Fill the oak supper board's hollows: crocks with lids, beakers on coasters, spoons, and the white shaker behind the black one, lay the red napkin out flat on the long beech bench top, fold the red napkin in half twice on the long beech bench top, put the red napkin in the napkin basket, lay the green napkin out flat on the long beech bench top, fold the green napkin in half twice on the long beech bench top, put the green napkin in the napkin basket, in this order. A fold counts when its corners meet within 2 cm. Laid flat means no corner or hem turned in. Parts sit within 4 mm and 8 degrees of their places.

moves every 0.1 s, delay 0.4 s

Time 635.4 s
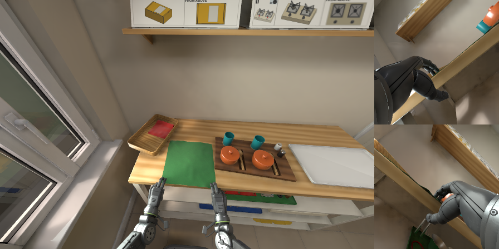C543 R534669311495557582496418557041t513514604i520568605m505567605r492534556l482533550e586624220 L470670315512557581491582443048t513490605i520429605m505430605r492466555l482467550e430624213 E504542

R500496498t500504500i500495500m500495500 L500495497t500494500m500505500
R500496498t500505500i500495500m500495500 L500495497t500494500i500507500m500507500
R500496498i500495500m500494500 L500495497t500495500i500506500
R500495499t500506500i500494500m500494500 L500495496t500493500i500506500m500505500
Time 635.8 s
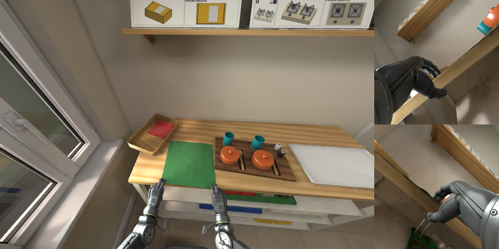C543 R534668311495557582496418557032t513518604i520562605m505562605r492534556l482533550e586623220 L470668315512557581491582443036t513485605i520437606m505437605r492466555l482467550e429624211 E504542

R500495499i500494500m500494500 L500495496i500506500m500505500
R500496498i500494500m500494499 L500495496t500495500i500506500m500505500
R499496498t500504500i500494499m500494499 L500495497t500494500i500506500m500505500
R499496498t500504500i500494500m500494500 L500496497t500494500i500506500m500505500
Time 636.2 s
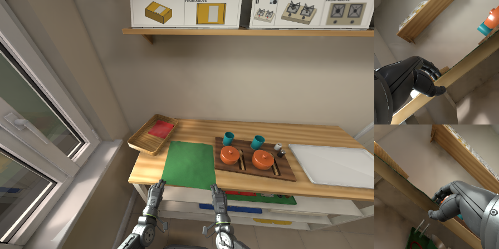C543 R534667310495557582496418557020t513523604i520556606m506556606r492534556l482533550e587623219 L470667314512557581491582443021t513478605i520444606m505444605r492466555l482467550e429623210 E504542

Rt500504500i500494500m500495500 Lt500494500i500506500m500505500
Rt500504500i500495500m500494500 Lt500494500i500507500m500506500
Rt500504500i500494499m500494499 Lt499494500i500507499m500506500
Rt500504500i500494499m500493499 Lt499493499i500506498m500506499
